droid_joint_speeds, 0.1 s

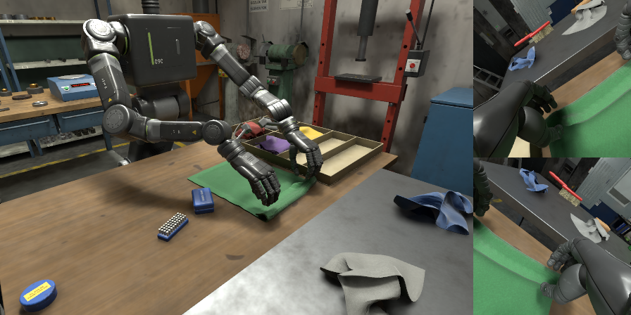R joints 42 13 -41 65 16 -47 32, 646 -97 851, 19 12 -97, 97 9 20, 30, tips 15 24 124, 21 69 125, 4 70 125, -13 70 122, -28 72 109. L joints 46 15 -50 64 18 -45 40, 648 89 852, 19 -12 -97, -98 9 -20, 31, tips 15 -24 124, 21 -70 125, 4 -70 125, -13 -70 121, -28 -72 109. Torso joints 370. Base. Camera 1051 -616 1272, -64 64 -42, 71 70 -2

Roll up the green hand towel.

[0.29, -0.12, -0.03, -0.38, 0.58, -0.24, -0.43, 0.63, -0.001, -0.016, 0.000, 0.000, 0.015, 0.000, 0.000, 0.015, 0.000, 0.000, 0.015, 0.000, 0.000, 0.013, 0.000, 0.28, -0.14, -0.05, -0.37, 0.66, -0.22, -0.51, 0.61, -0.002, 0.020, 0.000, 0.000, -0.018, 0.000, 0.000, -0.017, 0.000, 0.000, -0.012, 0.000, 0.000, -0.011, 0.000, 0.000, 0.000, 0.000, 0.00]
